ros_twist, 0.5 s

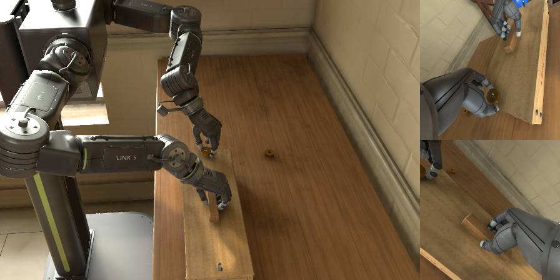R 410 -412 109, 0 2 -100, 100 9 0, 17, tips 13 24 105, 18 53 105, 3 53 105, -11 52 102, -23 52 91. L 407 -225 111, 1 0 -100, -77 64 -1, 18, tips 8 -19 104, 17 -62 106, 5 -37 58, -8 -34 52, -18 -34 48. Base. Camera 349 -1167 893, 6 78 -62, 100 -7 0

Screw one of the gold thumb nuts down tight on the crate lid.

right_twist: {linear: {x: 0.000, y: 0.000, z: 0.000}, angular: {x: 0.00, y: 0.00, z: 0.00}}
right_gripper: {position: 0.001}
right_thumb: {thumb_x: 0.000, thumb_y: 0.000, thumb_z: 0.000}
right_index: {index_x: 0.000, index_y: 0.000, index_z: 0.000}
right_middle: {middle_x: 0.000, middle_y: 0.000, middle_z: 0.000}
right_ring: {ring_x: 0.000, ring_y: 0.000, ring_z: 0.000}
right_little: {little_x: 0.000, little_y: 0.000, little_z: 0.000}
left_twist: {linear: {x: 0.000, y: 0.000, z: 0.000}, angular: {x: 0.00, y: 0.00, z: 0.00}}
left_gripper: {position: 0.000}
left_thumb: {thumb_x: -0.002, thumb_y: -0.028, thumb_z: -0.004}
left_index: {index_x: 0.005, index_y: 0.031, index_z: -0.005}
left_middle: {middle_x: 0.000, middle_y: 0.000, middle_z: 0.000}
left_ring: {ring_x: 0.000, ring_y: 0.000, ring_z: 0.000}
left_little: {little_x: 0.000, little_y: 0.000, little_z: 0.000}
cmd_vel: {linear: {x: 0.000, y: 0.000}, angular: {z: 0.000}}
